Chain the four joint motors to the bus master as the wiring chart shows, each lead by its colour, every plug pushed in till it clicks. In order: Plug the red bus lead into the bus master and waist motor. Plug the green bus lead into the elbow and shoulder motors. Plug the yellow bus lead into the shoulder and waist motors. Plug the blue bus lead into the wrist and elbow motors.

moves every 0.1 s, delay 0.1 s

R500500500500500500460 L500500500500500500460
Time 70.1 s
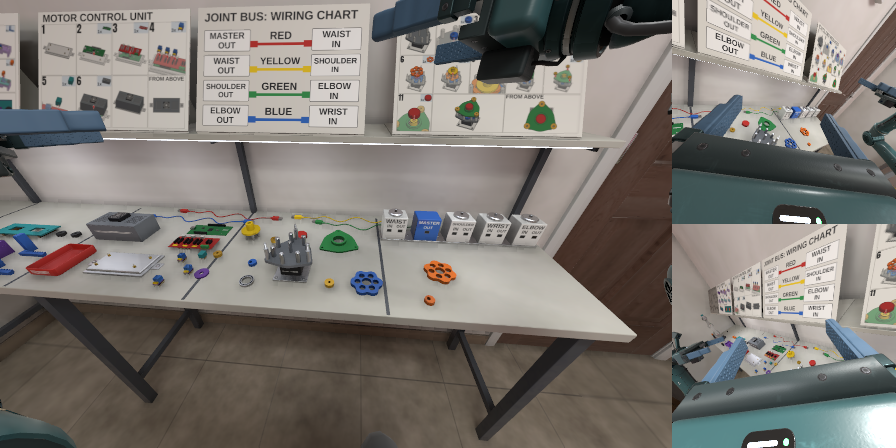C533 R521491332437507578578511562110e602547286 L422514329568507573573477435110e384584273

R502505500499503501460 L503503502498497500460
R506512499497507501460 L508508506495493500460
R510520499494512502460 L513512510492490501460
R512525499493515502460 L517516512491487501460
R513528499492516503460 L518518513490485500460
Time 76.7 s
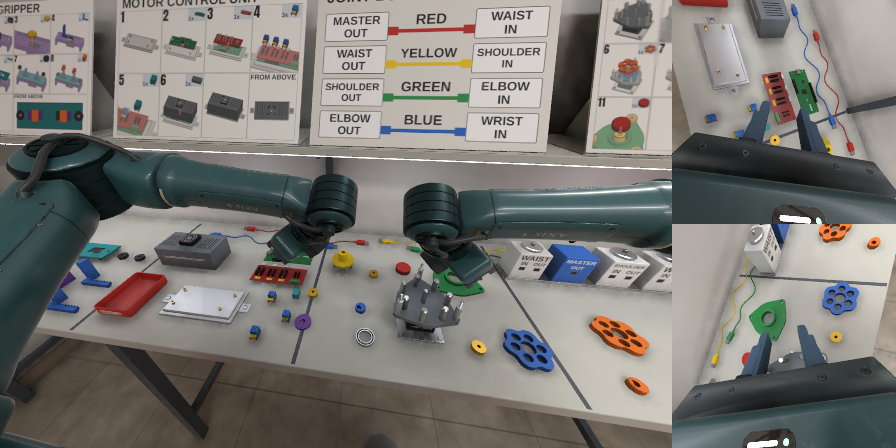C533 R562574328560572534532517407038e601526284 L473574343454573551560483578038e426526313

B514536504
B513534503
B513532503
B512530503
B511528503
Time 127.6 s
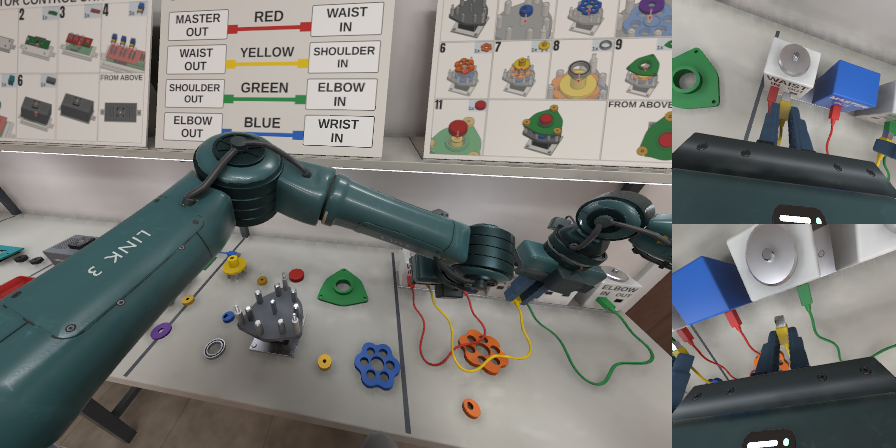C533 R592595327490599513596513475014e630546250 L549591336506581558599499490014e474525310

R504512505492493492500e491497521 L506519499496505501500
R503509504494495494500 L504515500497503500500
R502505502497497496500 L502508500499502500500
hold
hold
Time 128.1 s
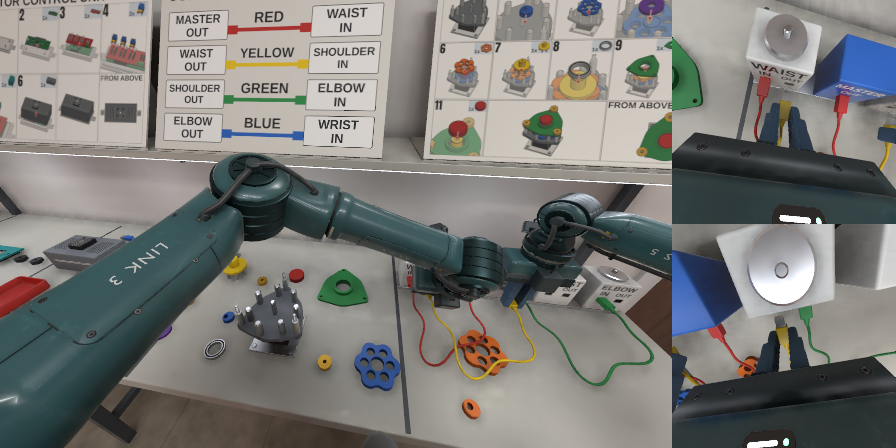C533 R593600328501600502599499484014e625546259 L551599336509584554599500484014e475531311

hold
L500500500
hold
R500500502499500501500 L501500502501500500500
R500500507 L502501504503500500500
R500500510 L502501506504500500500
R501500509 L502501507506500499500
R501500508 L501501508506500499500
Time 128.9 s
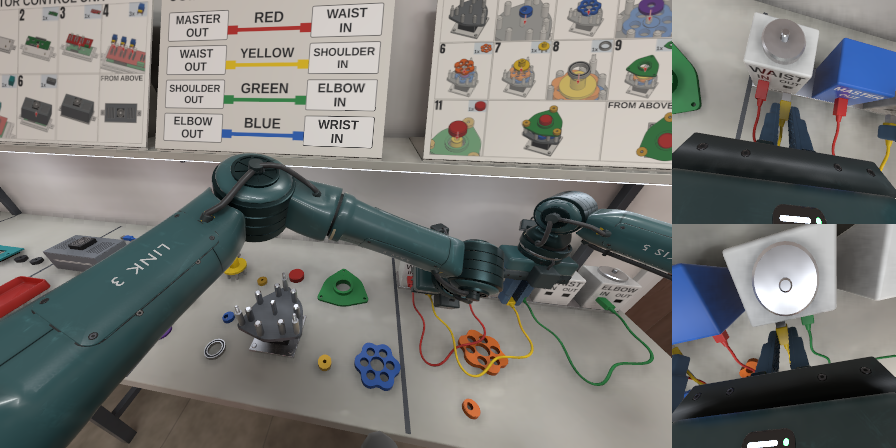C533 R593600331500600501599500484014e624546261 L552599337509582557599501484014e476531311

R501500508 L501502508506500499500
R501500507 L501501507504500499500
R501499506
hold
L501500503
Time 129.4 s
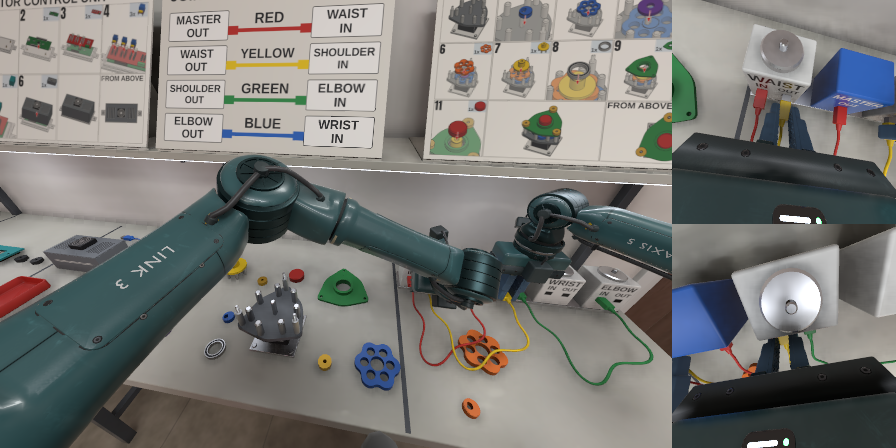C532 R594600334500600501599500484014e623546264 L552600340510577563599501484014e477531311

hold
R501499504 L501500505
R501499508 L502500508
R502499512 L502500510
R502499515 L502500512
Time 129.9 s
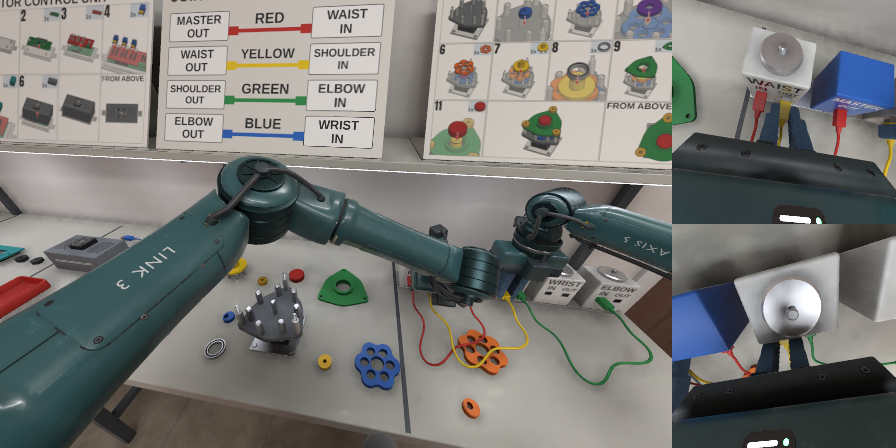C532 R594600335500600500599500484014e622546265 L552600342510577563599501484014e477532311

R502499515 L503500513
hold
hold
hold
hold
R501499507 L501500505
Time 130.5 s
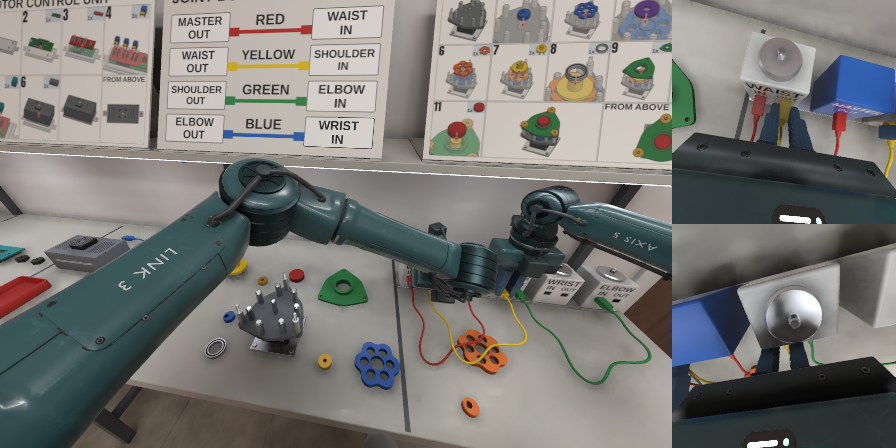C532 R594600337500600498599500484014e621546268 L553600343509578562599501484014e477532311

R500499502504500500510 L501500502502500499510
R500499501503500500508 L500500501501500499508
hold
hold
R500500499502500500500 L500499499
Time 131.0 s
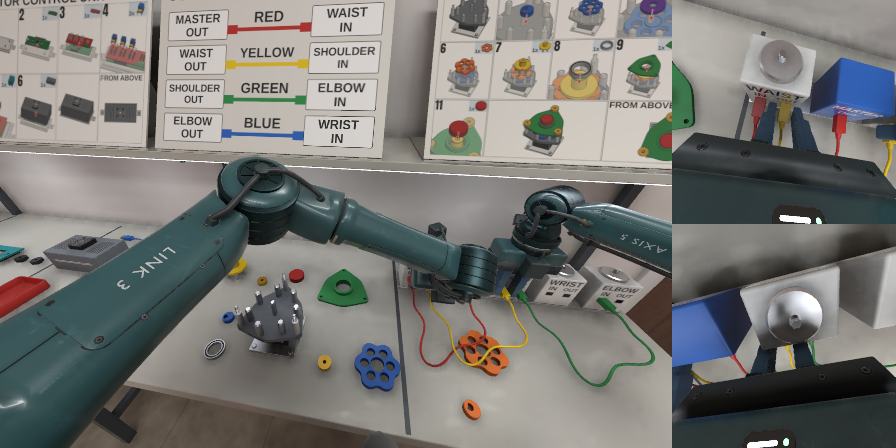C533 R594600336500600501599500484022e622546265 L552600343510577563599500484022e477532311

R500497495508500499500 L500492498
R499492491514501498500 L498484497501499500500e498488498
R496486490515505497500 L487478496501495500500e492482499
R493482493512510496516 L475475496501491499516e484479501
R490481495510513496500 L465475497501487498500e479479502
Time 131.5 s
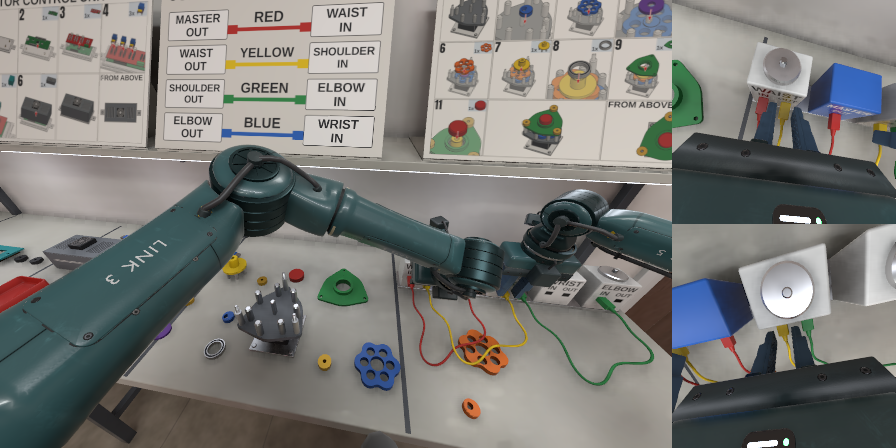C532 R593597333503599517598500481022e626545257 L550594342509576564599500487022e475527310

R489481495509515496500 L461476497502485498500
R488482495509516497500 L460480498501484498500
R486483496510516497500e496491506 L459483500501484498500
R484485497510516496500 L458487501501483498500
R483487497509517496500 L458489501502483498500
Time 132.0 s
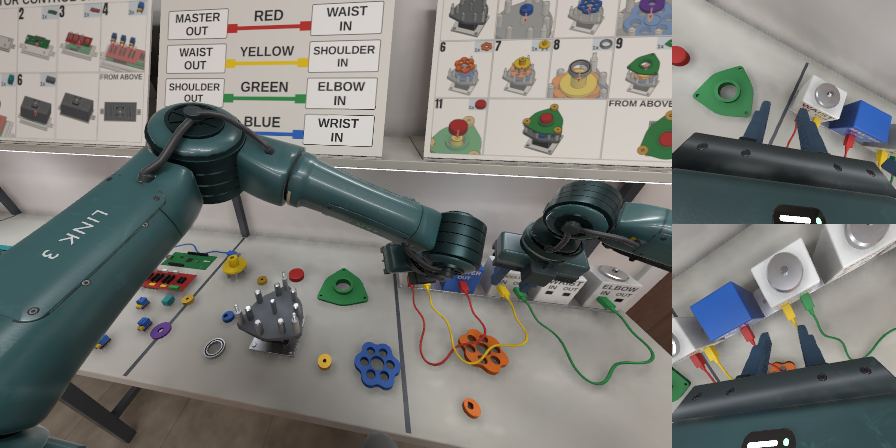C533 R587587330516594531590499456038e627542256 L531582340495575566599496512038e463518312

R483489498508517497500 L459492501502483498500
R482489498508517497500 L458493502502483498500
R482490498508517497500 L458494502501483498500
R481491498508517497500 L458494502501483498500
R481492499508517497500 L459495502502483498500e477494498
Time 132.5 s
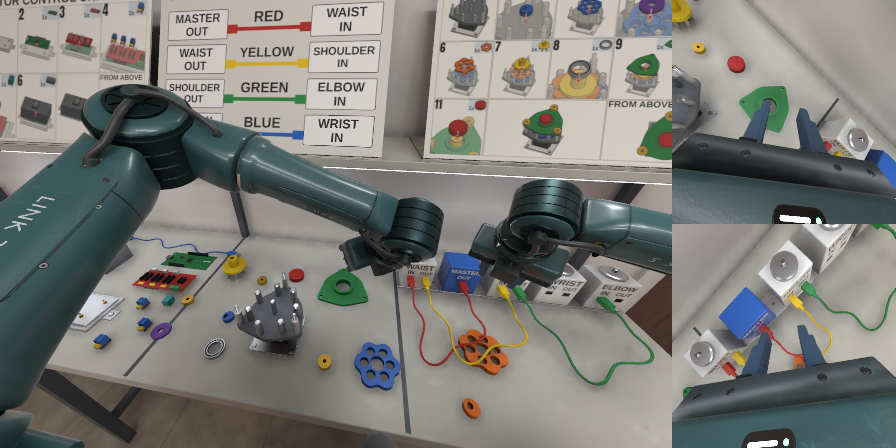C533 R578581329533587538572503431038e622539265 L509578341478573564591491541038e450514312

R480492499508517497500e478487526 L458496502502483499500e476494497
R480492499508517496500e475481525 L458496502501483498500e475496497
R481492498508517496500e474479523 L458496502501484498500
R482494498507516497500e473482521 L461496502502485498500
R483495499507514498500e474481517 L465497502502486499500
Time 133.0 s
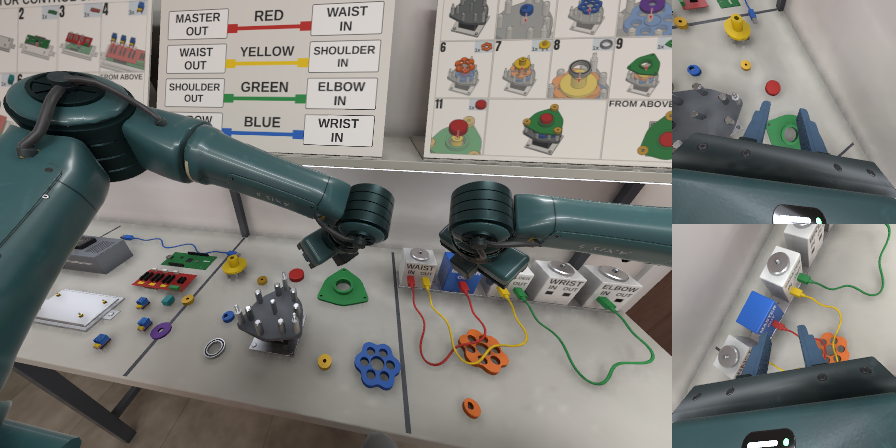C533 R568576328550578537548511413038e610532278 L487576342463573557574486566038e437512311

R486495499505511498500e478484513 L471497502501488499500
R490496499504509498500e484488509 L478498501500491499500
R495498499 L488499500500495499500
L496500500500498500500
hold
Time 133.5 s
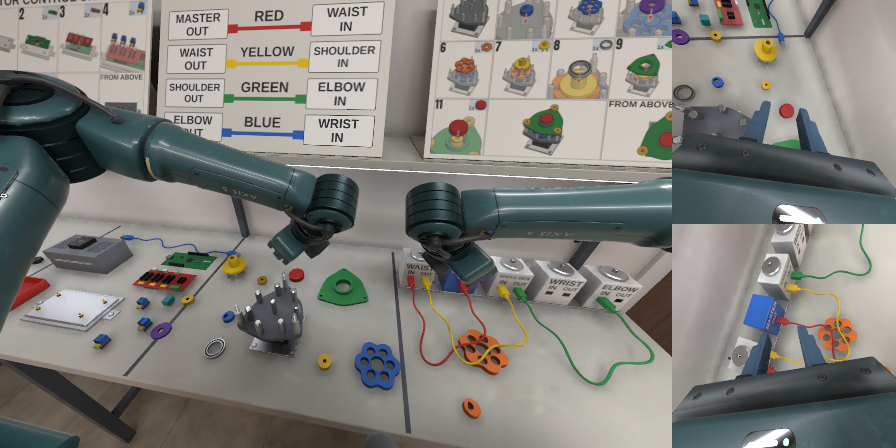C533 R562574328560573534532517407038e600525285 L474574343455573551560483578038e428512310

hold
hold
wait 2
B500502500
B500504500
B500507500
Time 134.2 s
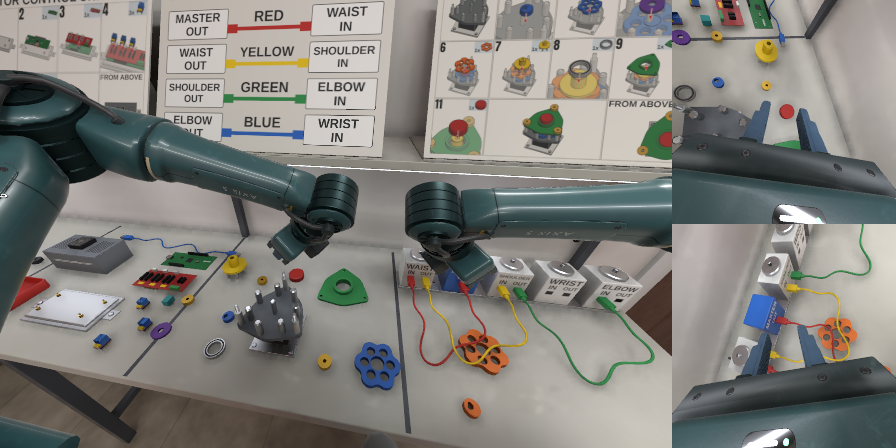C533 R562574328560573534532517407038e599525285 L473574343454573551560483578038e427512310

B500510500
B500513500
B500515500
B500517500
B500519500
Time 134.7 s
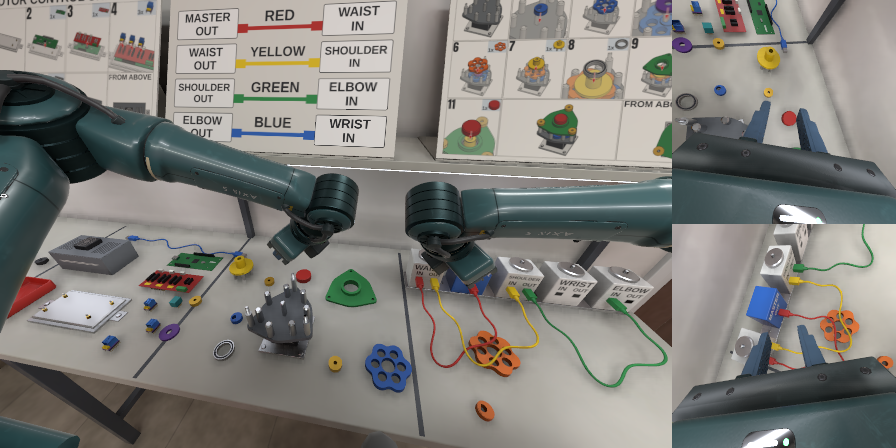C533 R562574328560573534532517407038e600525285 L473574343454573551560483578038e428512310

B500521500
B500524500
B500526499
B500528499
B500529500
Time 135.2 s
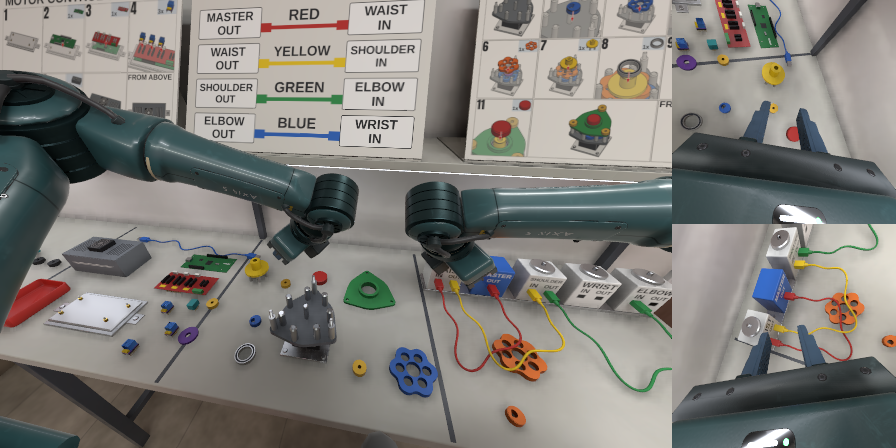C533 R562574328560573534532517407038e599525285 L473574343454573551560483578038e428512310

B500531500
B500533500
B500535500
B500536500
B500537500
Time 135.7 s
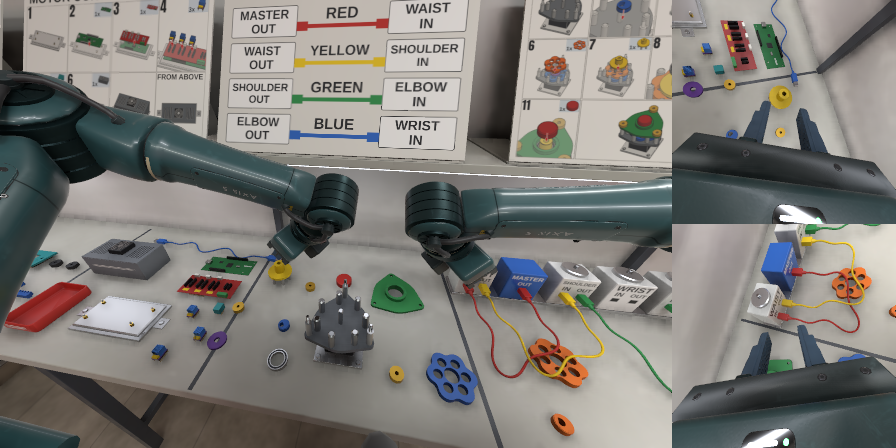C533 R562574328560573534532517407038e600525285 L473574343454573551560483578038e428512310

B500537500
B500538500
B500540499
B500542499
B500542500
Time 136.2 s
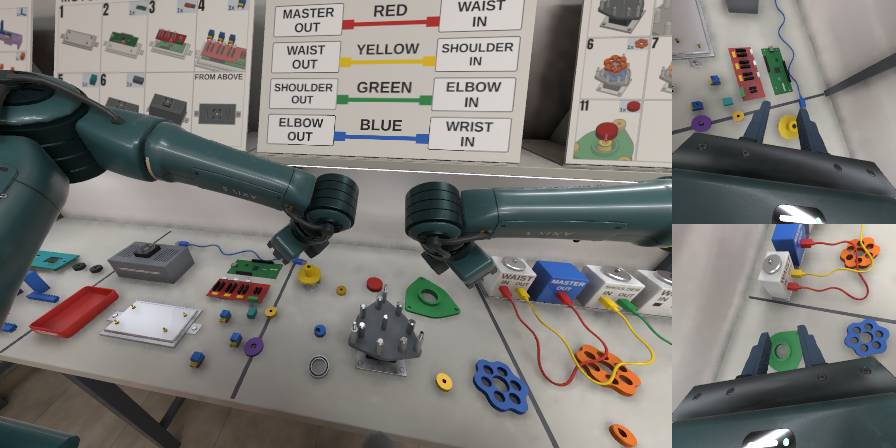C533 R562574328560573534532517407038e599525285 L473574343454573551560483578038e427512310

B500541500
B500542500
B500542500
B500542500
B500541499
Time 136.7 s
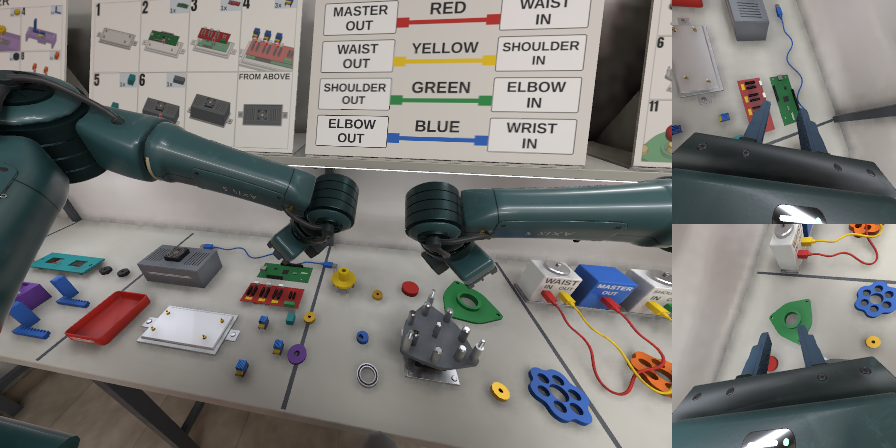C533 R562574328560573534532517407038e599525285 L473574343454573551560483578038e427512310

B500541499
B500541500
B500540500
B500540500
B500539500
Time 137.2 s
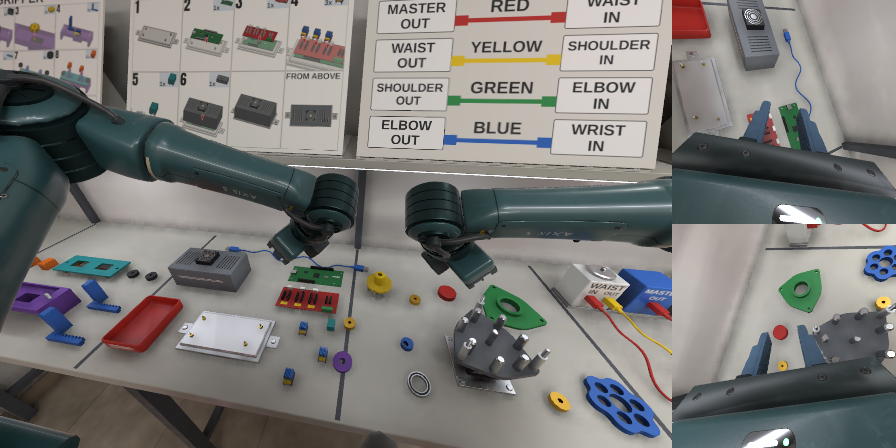C533 R562574328560573534532517407038e600525285 L474574343454573551560483578038e428512310

B500537500
B500536500
B500535499
B500533500
B500532500
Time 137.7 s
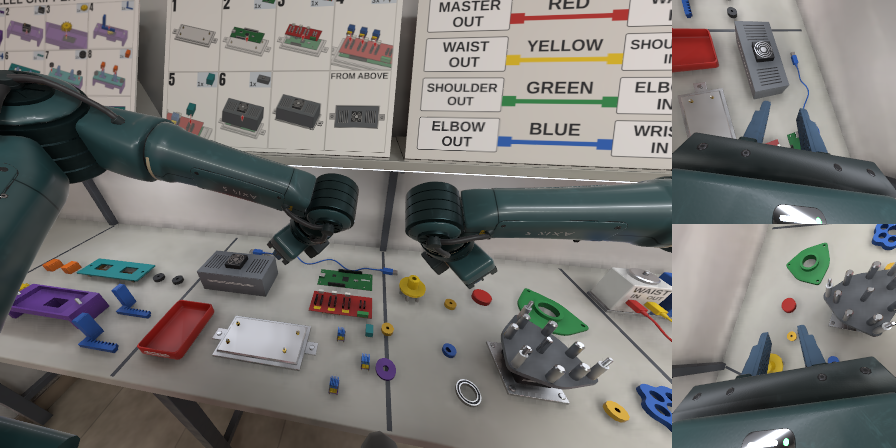C533 R562574328560573534532517407038e600525285 L474574343454573551560483578038e428512310

B500530500
B500528499
B500526500
B500524500
B500522500
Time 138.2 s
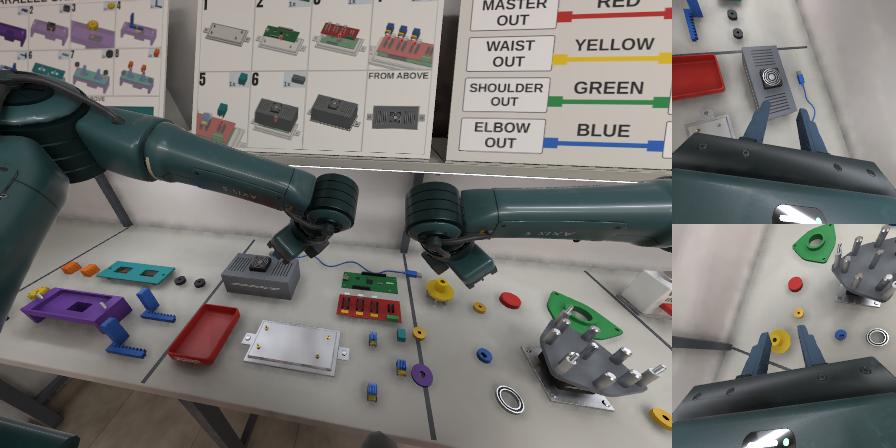C533 R562574328560573534532517407038e599525285 L473574343454573551560483578038e427512310

B500520500
B500517500
B500515500
B500512500
B500510500
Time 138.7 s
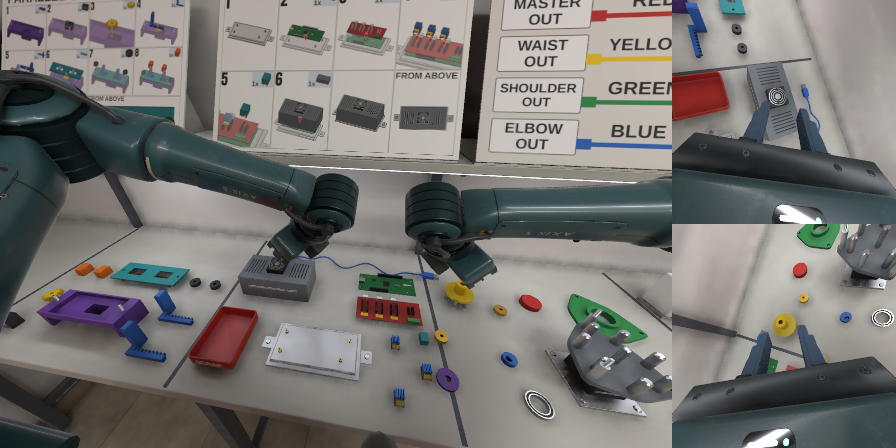C533 R562574328560573534532517407038e600525285 L473574343454573551560483578038e428512310

B500508500
B500506500
hold
hold
hold
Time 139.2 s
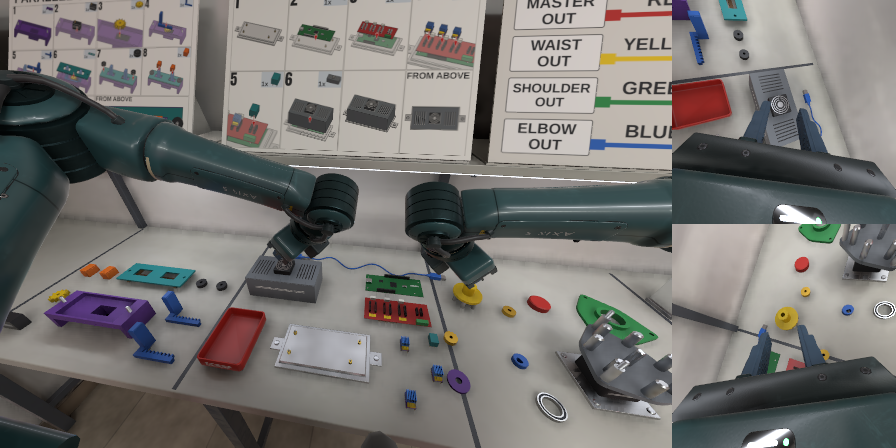C533 R562574328560573534532517407038e600525285 L474574343454573551560483578038e428512310

hold
hold
R502505507500502500503e496496501 L499502515502499502493
R504510514500505500500e492493503 L497505531504498504500
R506515521499507499500e486490506 L495511544505496505500
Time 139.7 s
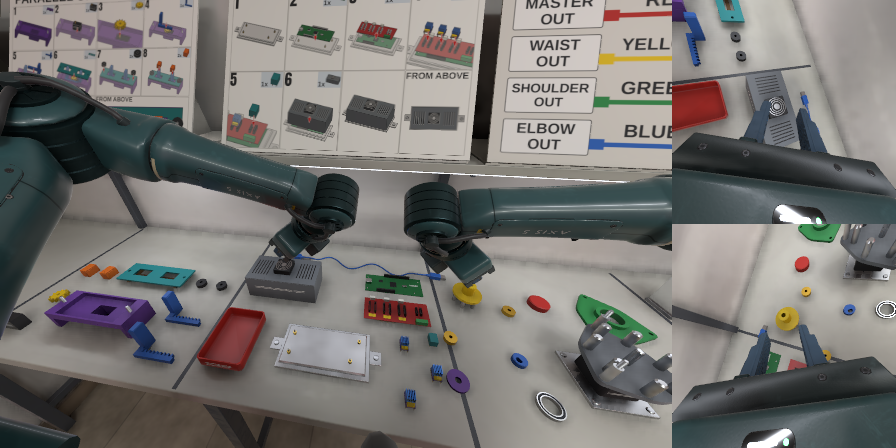C532 R562575330560573533530517406041e599525285 L473575347452571552560483579032e428512310

R507518525499509499500e481490508 L494514548505495506500
R508520529500511500500e478496511 L494520548503493505500
R507522532499512501500e478508514 L493525546501491503500
R506524533498514501500 L494530538497488500500
R505525532496515502500 L496533529494486497500
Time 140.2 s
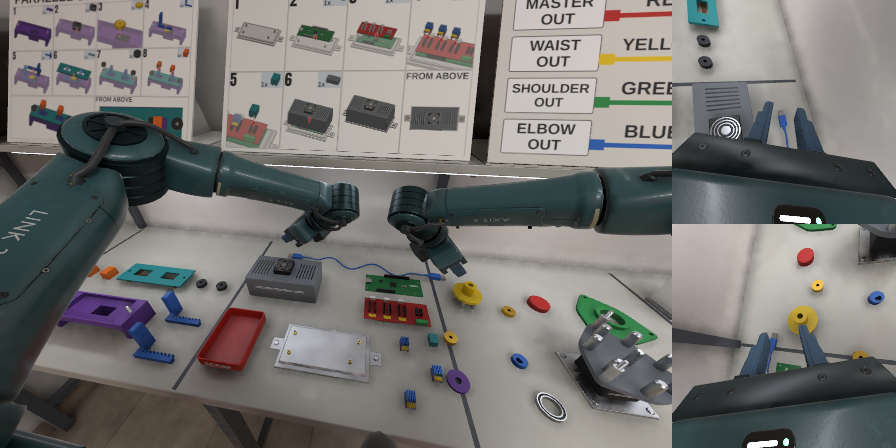C533 R566585344565573519511516402041e589523290 L470585371440565547550484585031e438521315

R502525527495516504500 L499530518491485494500
R500523521494515505500 L502524509490486493500
R498521516494514505500 L505519502491487492500
R497520511494512505500 L506516498492489492500
R497517506494510505500 L505513497493491494500
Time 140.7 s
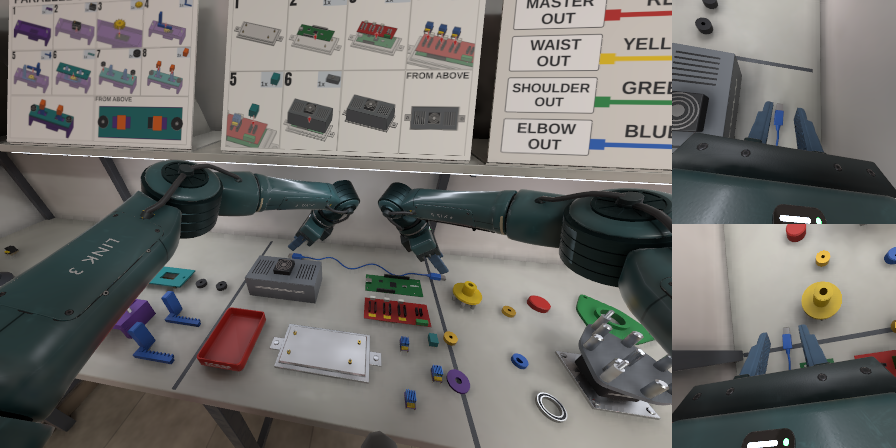C533 R567596356562578495483506402041e575536298 L470598377439577520526495597031e449535318

R497513503495508504500 L504510497494493496500
R498507501 L503506498
R499503500500501501500
R500500500
hold
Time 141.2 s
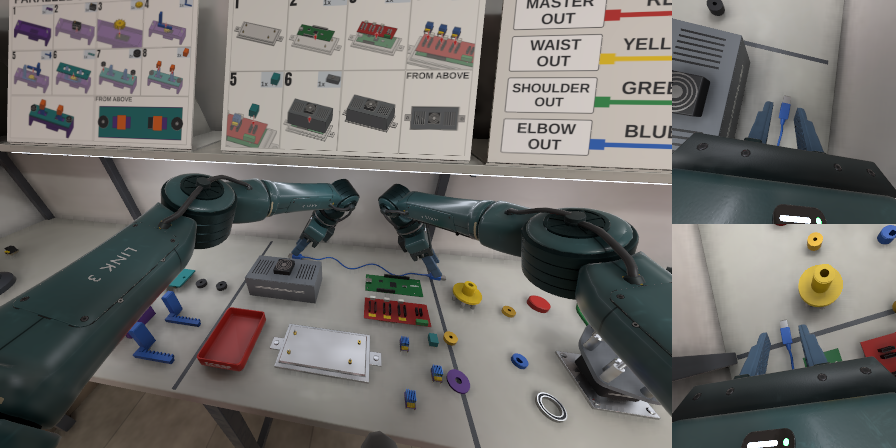C533 R566601358557581485474500403041e568543300 L472601376442581510518500598031e453539319

hold
hold
R500507500500500500486 L499507502500500499496
R500513500 L498513504
R500515500499499500500 L498516504500500500500
R500512500 L500513502
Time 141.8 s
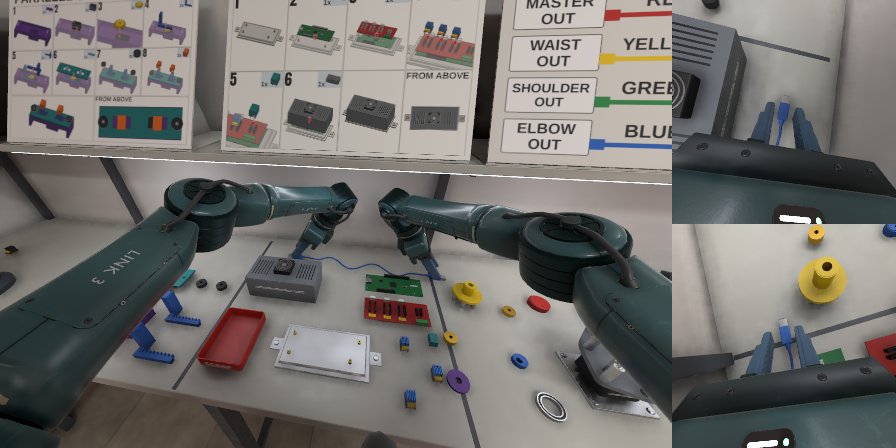C533 R566604358557581485474500403027e567544300 L471605377443581510518500598027e453541319

R500510500 L500510500
R500507500 L500508500
R500504500
L501502500
hold
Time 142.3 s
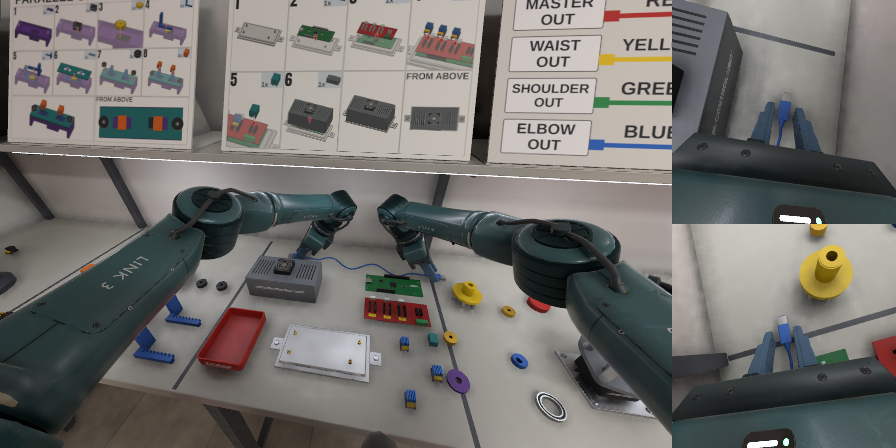C532 R566607358557581485475500403027e566547300 L471609377442581511518500598027e454544319

R500504499500500500473 L500500500500500500473
hold
hold
hold
hold
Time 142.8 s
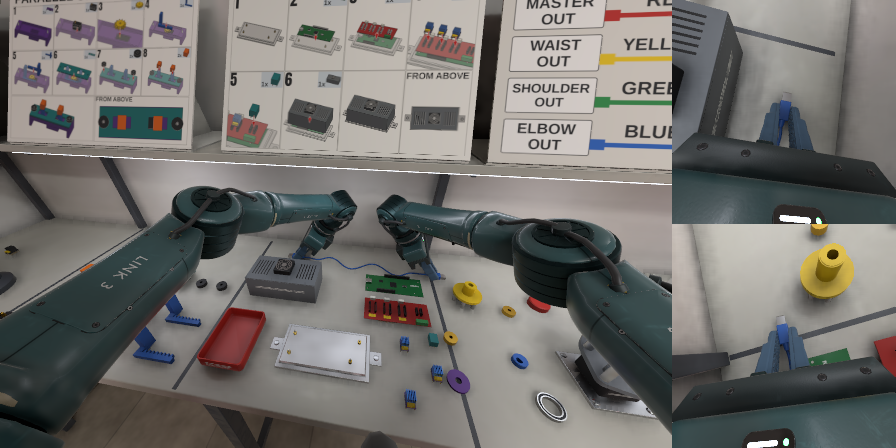C533 R566607358558580486475501403014e567546300 L471609377442581511518500598014e454544319

hold
R501492495502496500500 L502490505503502502500
R502480492506492499500 L505480509507504504500
R504468491510489497500 L508472509510506506500
R503466490511487496500 L509471507511508507500
R503467489510485496500 L509473504512510507500
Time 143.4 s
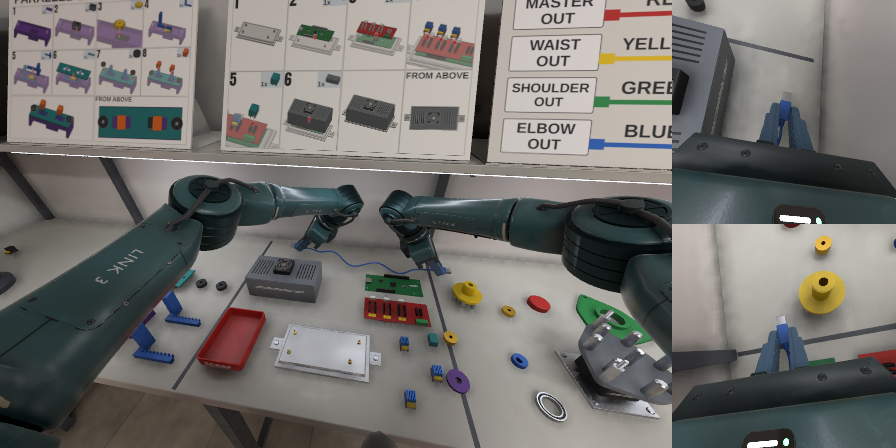C533 R567598355561579502488511401014e577538298 L473600380438575523524491597014e455540318

R504469487509484496500 L510474499512511506500
R504472486508483496500 L510474492511512505500
R503475485506482496500 L510474487509514504500
R502476482504482496500 L508473480507516504500
R500477480502482496500e520478480 L506473474505517502500
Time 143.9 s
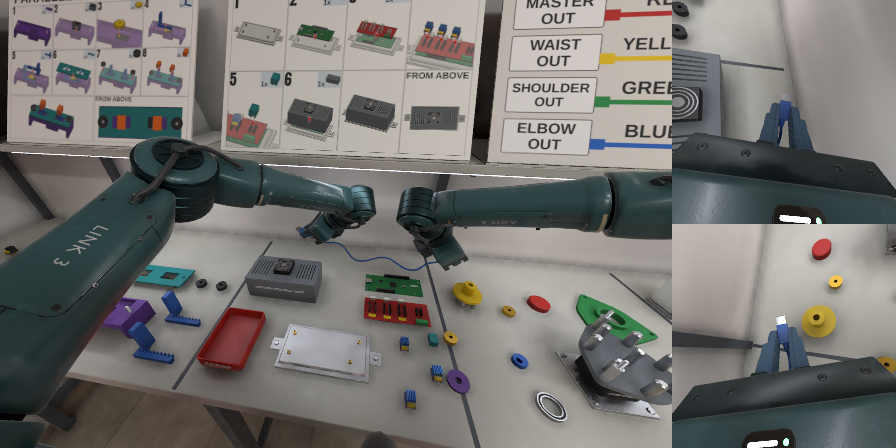C533 R569584347562572532519525405014e592524289 L479586377441563550547476585014e450528317

R497479476500481496500 L503473466501518501500e472467489
R494481473498482496500 L499474460498518500500e468467486
R492484472497484497500 L496477456495518500500
R489485472496485498500 L493481453493518499500
R487489473496487499500 L491487455492516499500
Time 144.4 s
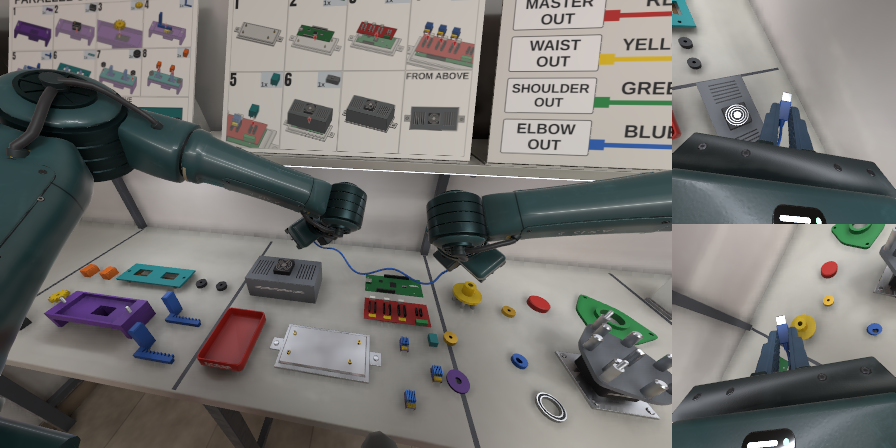C533 R566574334553569549550522416014e601515279 L479573357460562567572477565014e435511311

R486491475496488499500 L490491457491514500500
R487494481496491499500 L491495465492511500500
R490496485497494499500 L493497473494509500500e480494488
R494498492 L496500486496505500500
L499500495
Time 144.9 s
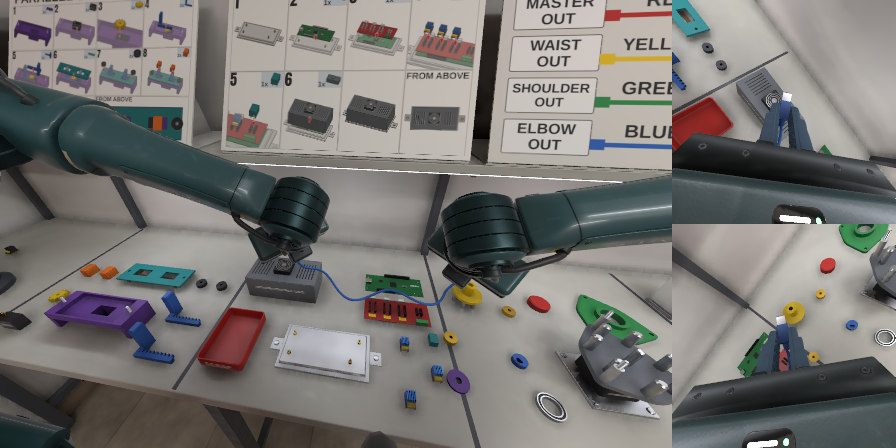C533 R560570323545572553564516425014e604511274 L475569339475570567585483550014e418506304

hold
hold
R500500500500499500500
B500499500
B500498500
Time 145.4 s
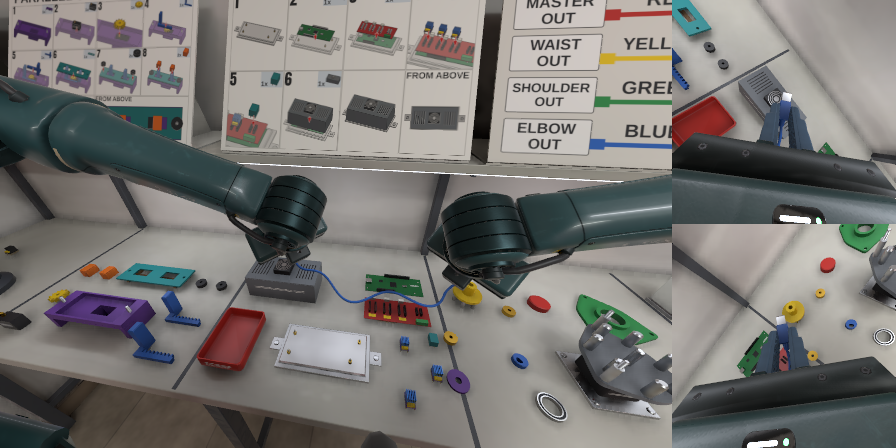C533 R559570323545572553564516425014e604511274 L475569338475571566585483550014e417506303

B500496500
B500494500
B500492500
B500491500
B499489500
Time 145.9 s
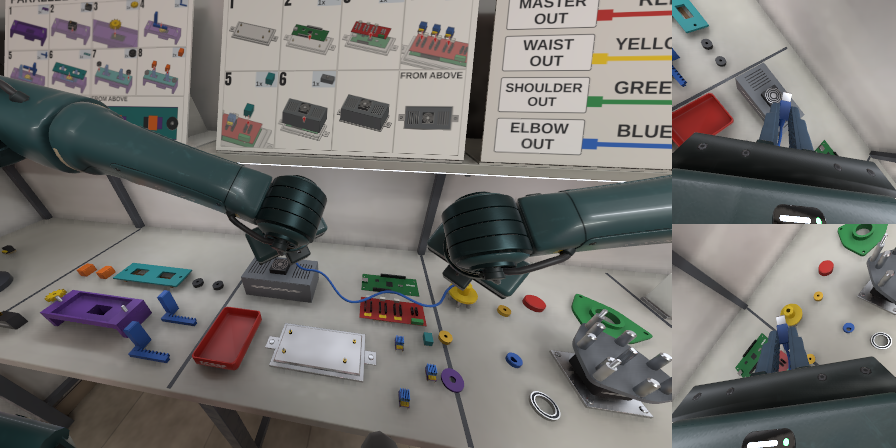C533 R559570323545572553564516425014e604511274 L475569338475571566585483550014e417506303

B499487500
B500485500
B500484500
B500483500
B499481500
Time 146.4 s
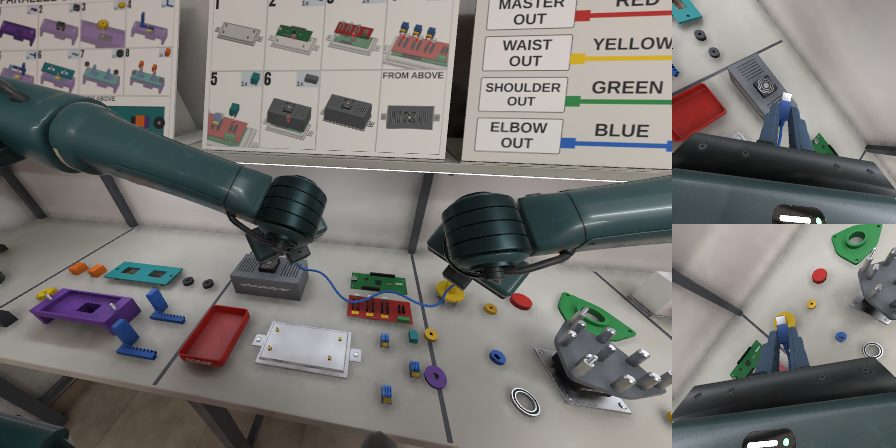C533 R559570323545572553564516425014e603511274 L475570338475571566585483550014e417506303

B499479500
B499478500
B500477500
B499475500
B499473500
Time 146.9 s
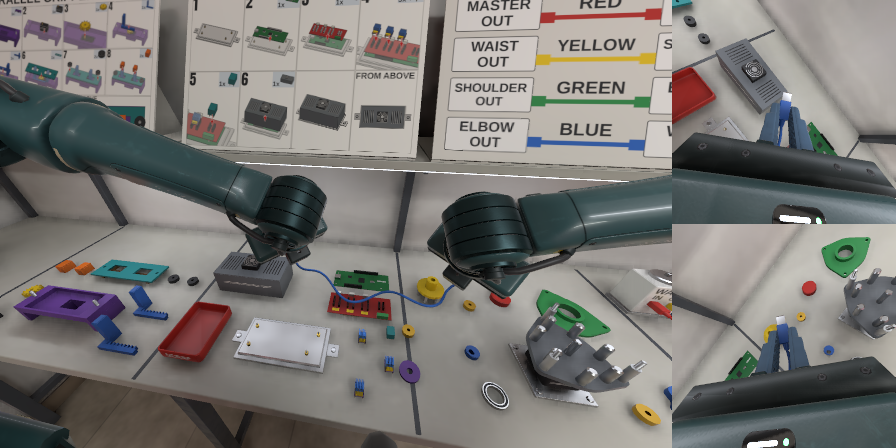C533 R559570323545572553564516425014e603511274 L475569338475571566585483550014e416506303

B499472500
B500471500
B499470500
B499468500
B499467500
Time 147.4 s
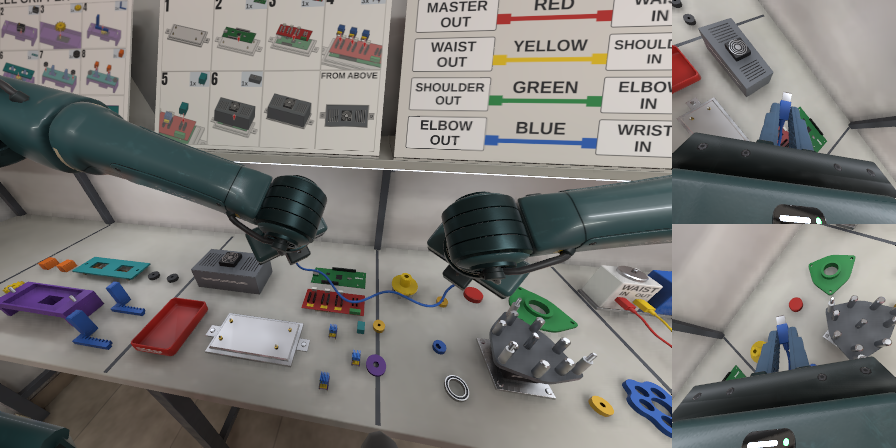C533 R559570323545572553564516425014e602511274 L475569338475571566585483550014e416506303

B499466500
B499465500
B499464500
B499463500
B499463500
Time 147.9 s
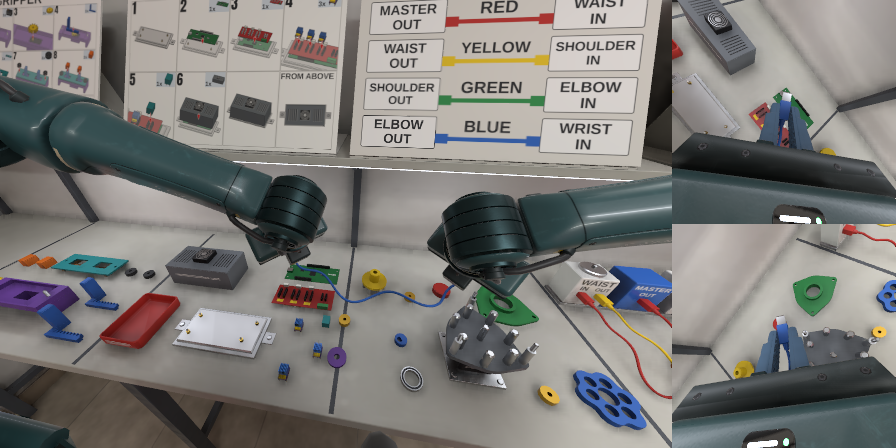C533 R559570323545572553564516425014e602511274 L475569338475571566585483550014e416506303

B499462500
B499460500
B499460500
B499460499
B499459499
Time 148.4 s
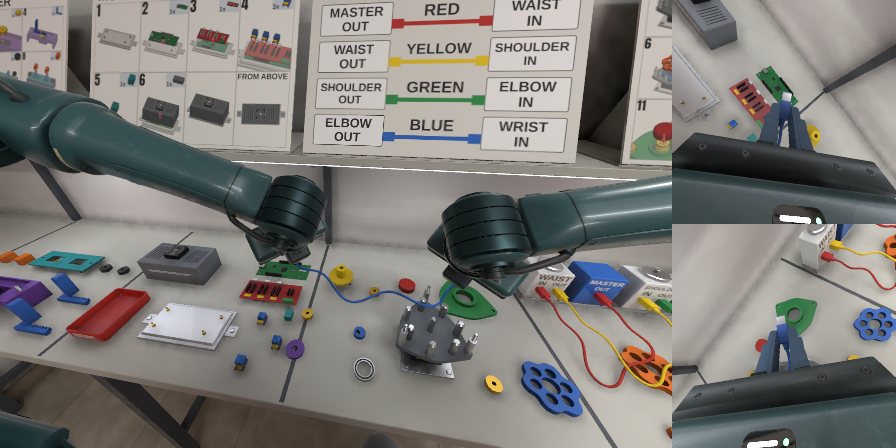C533 R559570323545572553564516425014e602511274 L475569338475571566585483550014e415506303

B499459500
B499458500
B498458500
B498457500
B499457500
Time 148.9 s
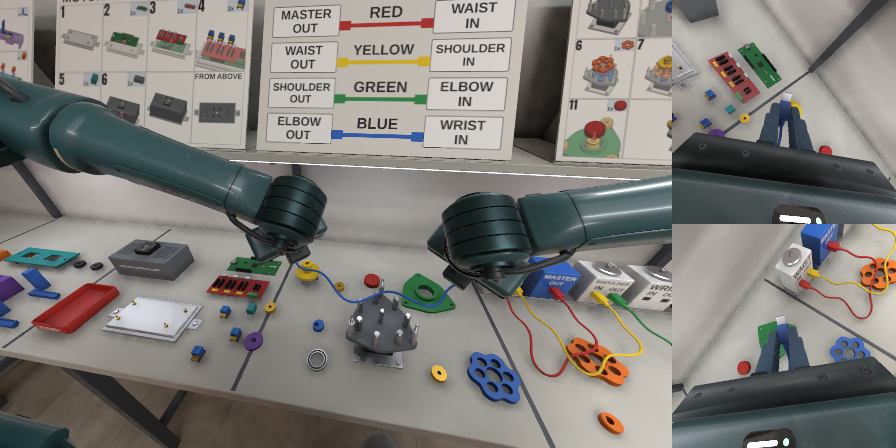C533 R559570323545572553564516425014e602511274 L475569338475571566585483550014e415506304

B499457500
B499458500
B499457500
B499457500
B499457500
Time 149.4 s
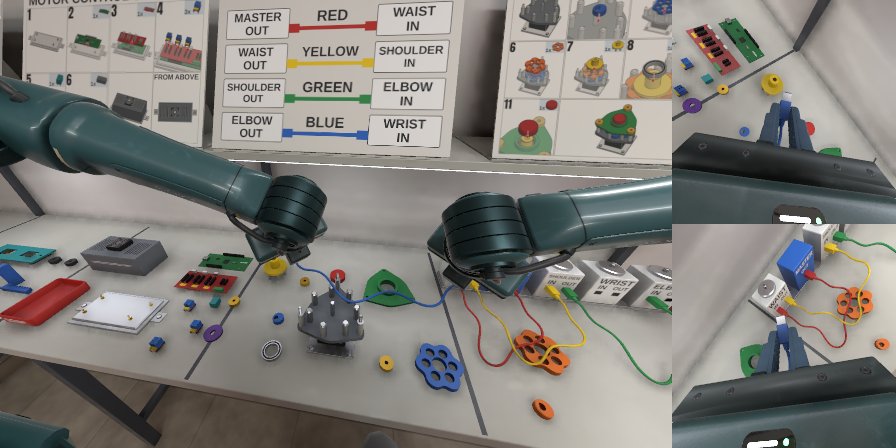C533 R559570323545572553564516425014e602511274 L475569338475571566585483550014e415506304

B499458500
B499458500
B499458500
B499458500
B499459500
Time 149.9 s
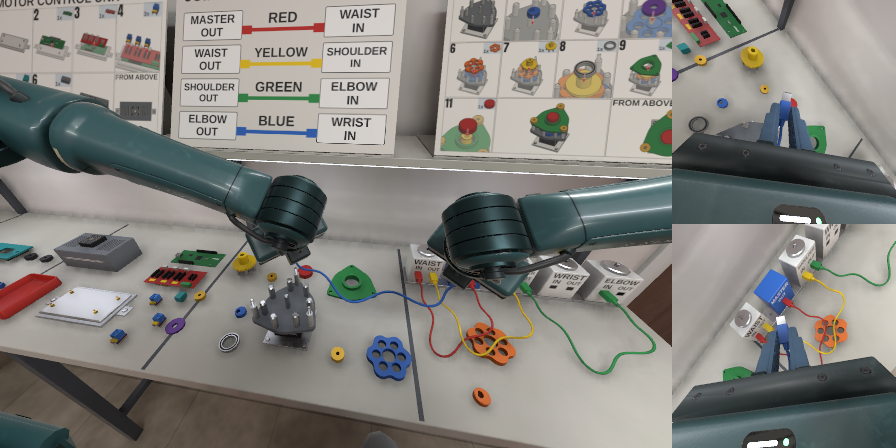C533 R559570323545572553564516425014e602511274 L475569338475571566585483550014e415506303

B498460500
B498461500
B499461500
B499462500
B499463500
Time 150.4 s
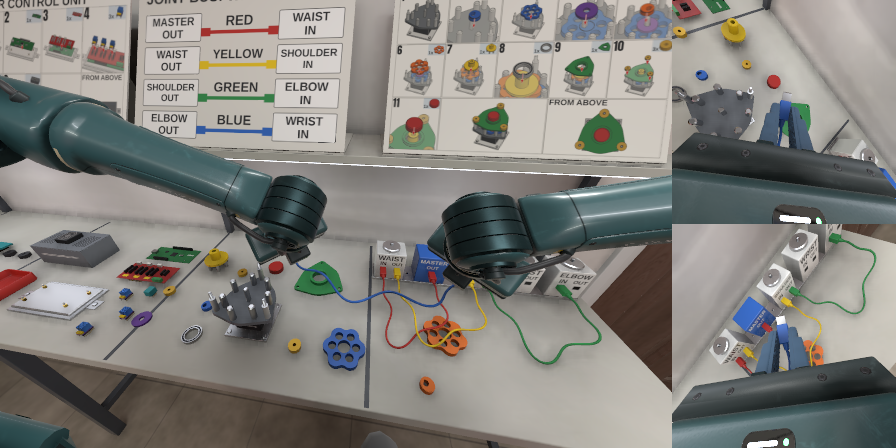C533 R559570323545572553564516425014e602511274 L475569338475571566585483550014e415506303

B499464500
B499465500
B499466500
B499466500
B499467500
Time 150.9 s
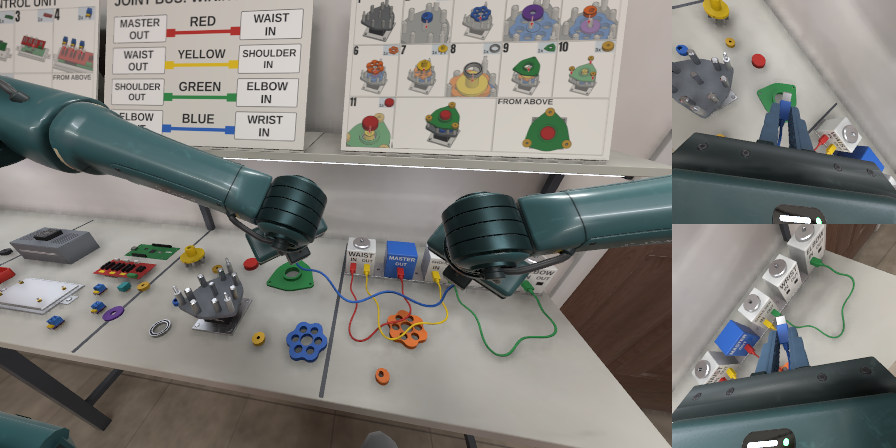C533 R559570323545572553564516425014e602511274 L475569338475571566585483550014e416506303

B499469500
B499471500
B500472500
B500473500
B499474500
